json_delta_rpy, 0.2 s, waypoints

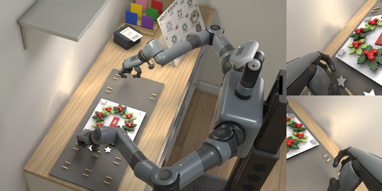R 574 -211 100, 0 0 -100, 98 20 0, 16, tips 17 24 108, 26 68 109, 6 44 74, -13 40 66. L 637 209 36, 1 0 -100, -91 42 -1, 16, tips 17 -24 108, 26 -68 109, 6 -44 73, -13 -40 65. Base. Camera 242 1154 1486, 12 -67 -73, -96 -26 7

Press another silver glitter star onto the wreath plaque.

{"right": {"position": {"x": 0.7, "y": -0.6, "z": -0.8}, "rotation": {"roll": 0.1, "pitch": 0.0, "yaw": 0.3}, "thumb": {"thumb_x": 0.0, "thumb_y": -0.5, "thumb_z": -0.4}, "index": {"index_x": 0.2, "index_y": 0.0, "index_z": 0.0}, "middle": {"middle_x": 0.0, "middle_y": 0.0, "middle_z": -0.3}, "ring": {"ring_x": -0.1, "ring_y": 0.3, "ring_z": -0.3}}, "left": {"position": {"x": -1.1, "y": 1.0, "z": -9.4}, "rotation": {"roll": 0.0, "pitch": 0.3, "yaw": 0.1}, "thumb": {"thumb_x": 0.1, "thumb_y": -0.1, "thumb_z": 0.0}, "index": {"index_x": 0.2, "index_y": 0.4, "index_z": -0.1}, "middle": {"middle_x": 0.0, "middle_y": -0.1, "middle_z": 0.5}, "ring": {"ring_x": -0.1, "ring_y": -0.1, "ring_z": 1.0}}, "base": {"forward": 0.0, "left": 0.0, "turn_left": -0.1}}
